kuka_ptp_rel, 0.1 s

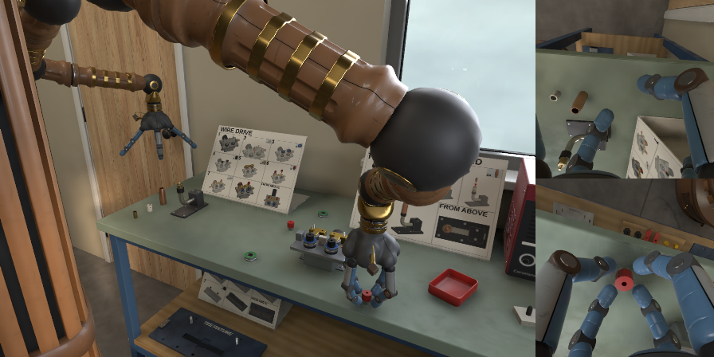R joints 67 66 -123 99 58 -64 -37, 546 -355 25, 0 0 -100, 11 99 0, 37, tips 0 -28 179, 28 0 179, 0 28 178, -28 0 178. L joints 101 70 -106 101 67 -79 -103, 451 654 168, 0 0 -100, 32 95 0, 50, tips 0 35 179, 146 0 157, 0 -35 179, -146 0 158. Torso joints 582. Base. Camera -91 -793 606, 57 74 -35, 79 -61 -1

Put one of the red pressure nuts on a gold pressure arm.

R: GRIP(31.6)
R: SET_thumb({thumb_x 0.0, thumb_y 2.5, thumb_z 0.0})
R: SET_index({index_x -3.0, index_y 0.0, index_z 0.0})
R: SET_middle({middle_x 0.0, middle_y -1.9, middle_z 0.5})
R: SET_ring({ring_x 1.9, ring_y 0.0, ring_z 0.5})
L: GRIP(50.1)
